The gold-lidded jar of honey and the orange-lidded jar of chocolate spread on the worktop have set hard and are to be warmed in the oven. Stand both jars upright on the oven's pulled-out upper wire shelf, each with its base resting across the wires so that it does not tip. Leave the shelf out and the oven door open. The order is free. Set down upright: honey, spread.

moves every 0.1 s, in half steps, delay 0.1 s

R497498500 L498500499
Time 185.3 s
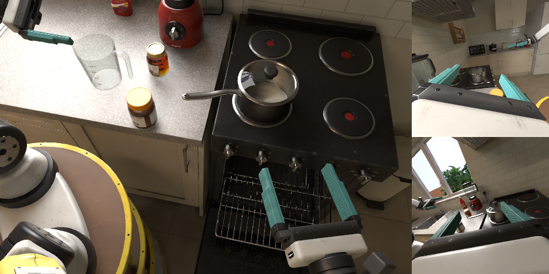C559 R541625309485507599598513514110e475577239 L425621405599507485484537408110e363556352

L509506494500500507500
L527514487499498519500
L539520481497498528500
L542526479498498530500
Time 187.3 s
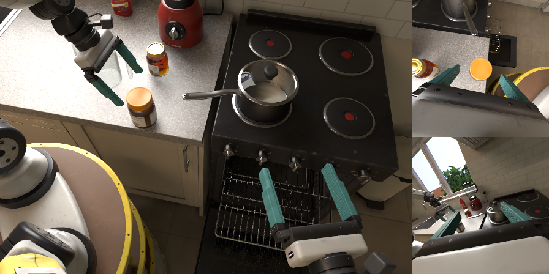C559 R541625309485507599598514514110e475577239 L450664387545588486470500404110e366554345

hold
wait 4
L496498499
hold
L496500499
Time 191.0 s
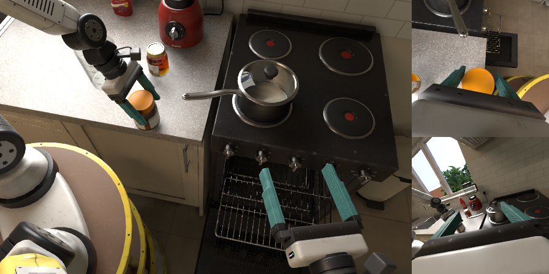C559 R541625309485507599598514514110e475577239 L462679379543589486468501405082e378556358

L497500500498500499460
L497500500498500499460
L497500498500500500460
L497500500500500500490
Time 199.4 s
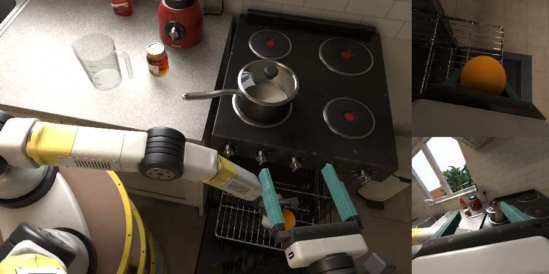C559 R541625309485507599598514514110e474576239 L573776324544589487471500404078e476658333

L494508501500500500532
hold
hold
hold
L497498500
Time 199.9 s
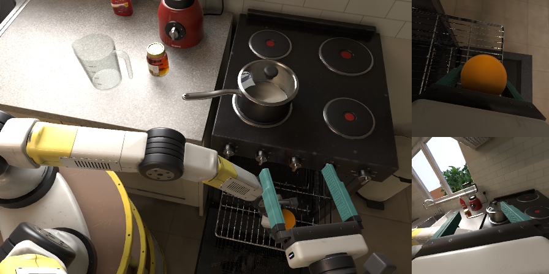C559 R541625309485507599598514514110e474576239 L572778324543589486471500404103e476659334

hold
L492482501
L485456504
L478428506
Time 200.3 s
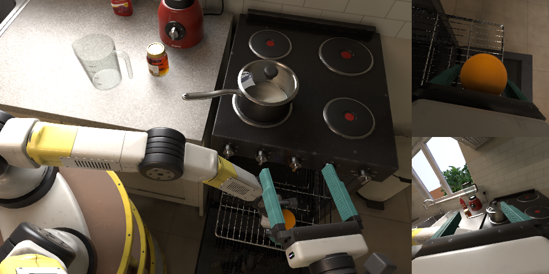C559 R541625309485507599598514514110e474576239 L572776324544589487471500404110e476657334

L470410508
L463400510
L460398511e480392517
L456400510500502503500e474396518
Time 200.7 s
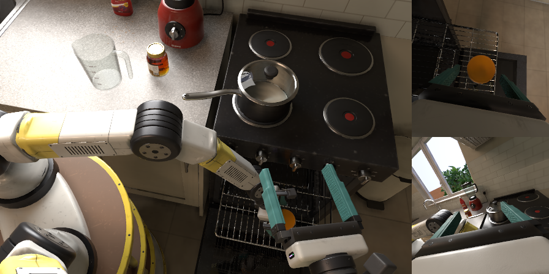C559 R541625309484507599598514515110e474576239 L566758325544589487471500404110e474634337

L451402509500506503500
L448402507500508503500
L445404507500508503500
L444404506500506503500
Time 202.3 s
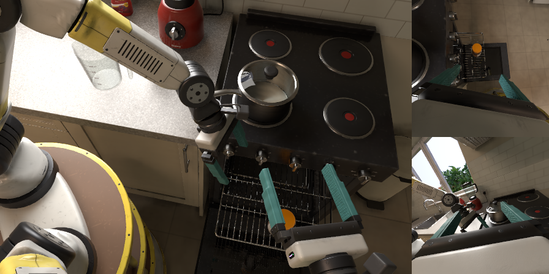C559 R541625309484507599598514515110e474577239 L521680339539590481454500411110e421565351

L436444575500484503500
L437452580500482503500
L439458584499482502500
L441466588499482502500
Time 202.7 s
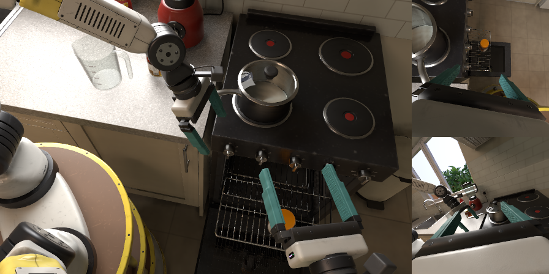C559 R541625309484507599598514515110e475577239 L505666356540591485465500406110e404558353

L441472591502482501500
L441474591502482501500
L443476592500482503500
L442478594500484503500
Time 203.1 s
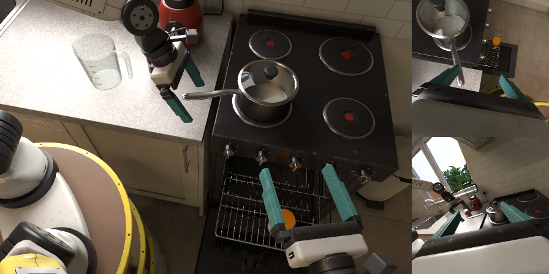C559 R541625309484507599598514515110e475577239 L493659375541591491478500402110e391556355

L442478594502482501500
L443478592502482501500
L443478592499482502500
L443486595499482502500
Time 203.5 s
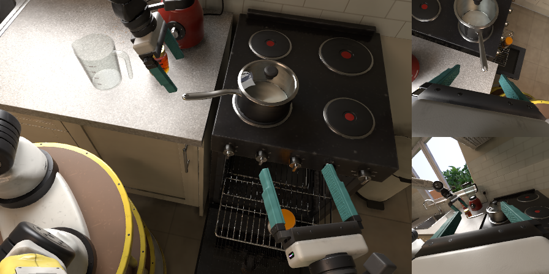C559 R541625309484507599598514514110e475577239 L480654396541591496491500400110e384556357

L443498595502482501500
L445512593502482501500
L446526592502482501500
L449542587502482501500
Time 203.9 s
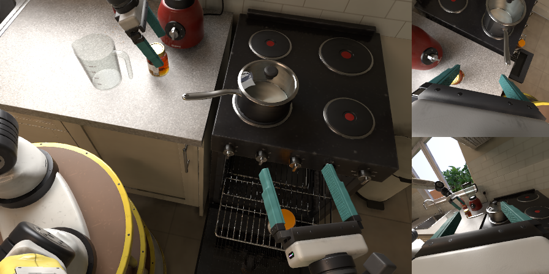C559 R541625309485507599598514514110e475577239 L468654416540591501505499400110e382556359

L455554579502482501500
L463552565500486500500
L473542544500490500500
L484528525502492501500
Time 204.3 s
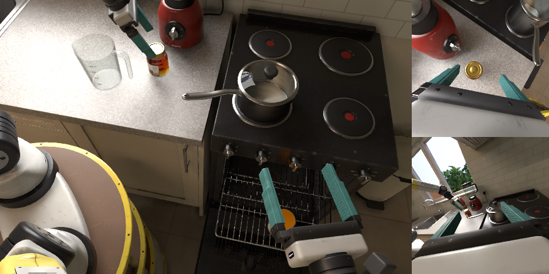C559 R541625309485507599598514514110e475577239 L459665434539592506517499401110e389559366

hold
hold
hold
L497500500
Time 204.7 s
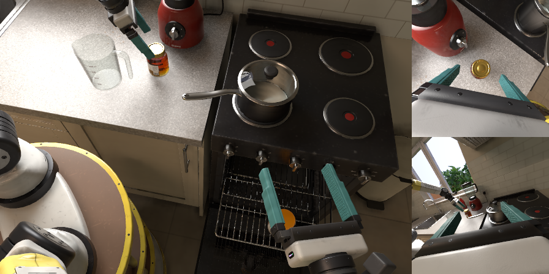C559 R541625309485507599598514514110e474577239 L457668437538592508521500402110e391559368

L497502500
L503520500
L510540500
L514556501
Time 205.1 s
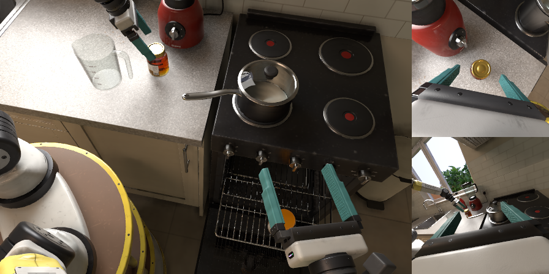C559 R541625309485507599598514514110e475577239 L458672437538592508520500402110e392560368

L516562502
L516558502
L513550502
L510540503
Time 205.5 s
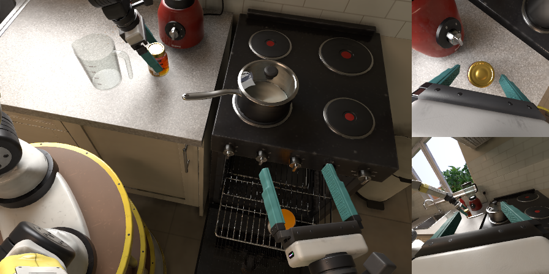C559 R541625309485507599598514514110e475577239 L462685437538592508520500402110e400564374

L507532500
L503516500
L500504500
hold
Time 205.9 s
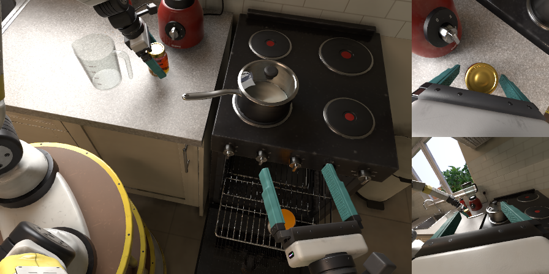C559 R541625309485507599598514514110e474577239 L464690438538592508521500402110e403566378

L497498500501500498460
L497498500501500498460
L497498500500500500460
hold
hold
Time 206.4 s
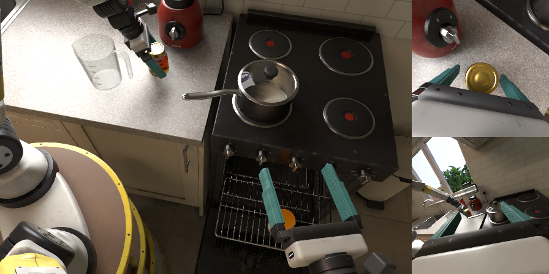C559 R541625309485507599598514514110e474577239 L464690438539592509521500402110e403566378

L498500499500500500460
L498500499500500500460
L498500499500500500460
L498498499500500500460
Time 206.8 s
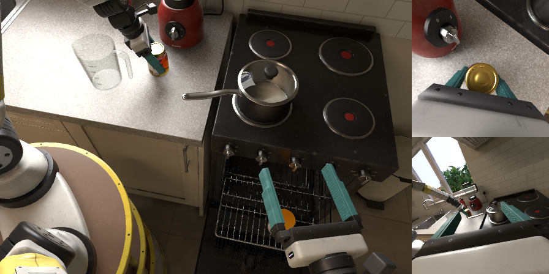C559 R541625309485507599598514514110e474577239 L464690438538592508521500402070e403566378

hold
L498494499
L498474496
L499448492
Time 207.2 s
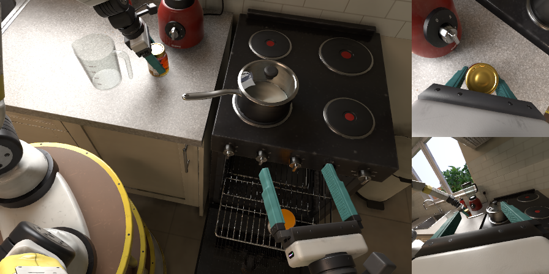C559 R541625309485507599598514514110e474577239 L464690437538592508521500402069e403566378

L498438476498504499500
L498442466498506499500
L498466476500504500500
L499486492
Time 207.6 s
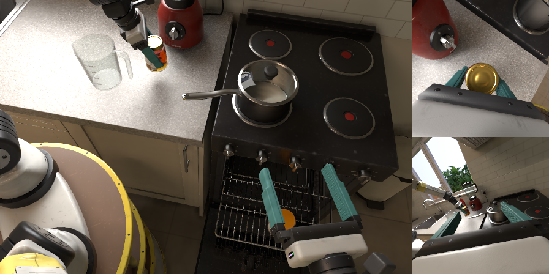C559 R541624309484507599598514514110e474577239 L464678432539592507518500402069e398562371

hold
hold
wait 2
L498498499
L497498498
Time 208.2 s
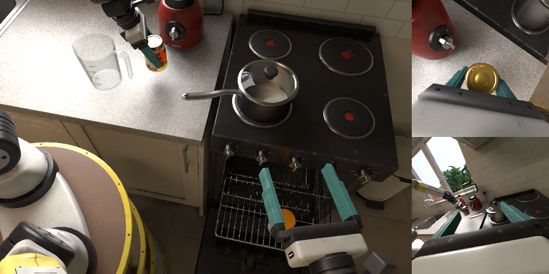C559 R541625309485507599598514514110e474577239 L464678432539592507518500402069e397561370

hold
hold
L498496499
hold
L498488486501502498500
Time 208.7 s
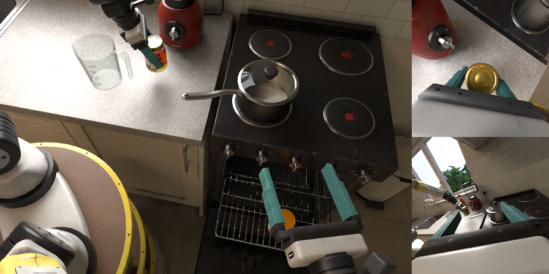C559 R541625309485507599598514514110e474577239 L464678432539592507518500402069e397561370

L498474462501508498500
L501464431500514500500
L503466408500518500500
L504476396500520500500
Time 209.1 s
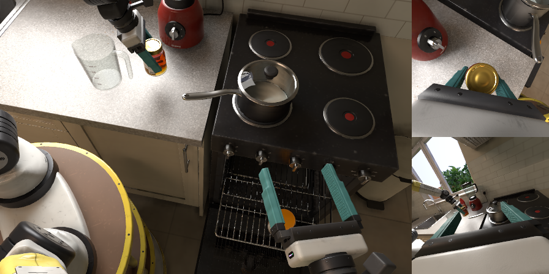C559 R541625309484507599598514514110e474577239 L465673421539592504510500401069e392559365

L504490392499522502500
L504502389497522500500
L503508391498522499500
L503510391500522500500
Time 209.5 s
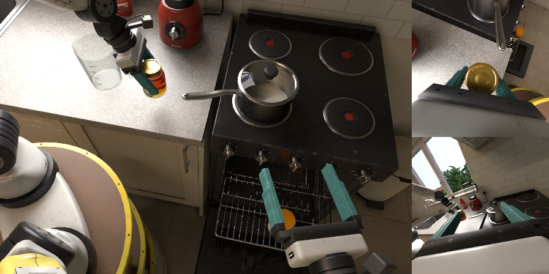C559 R541625309484507599598514515110e475577239 L466673397539592498494500400069e383556358

L506510390500520500500
L514516392498520499500
L524522396498522499500
L535528404500518500500
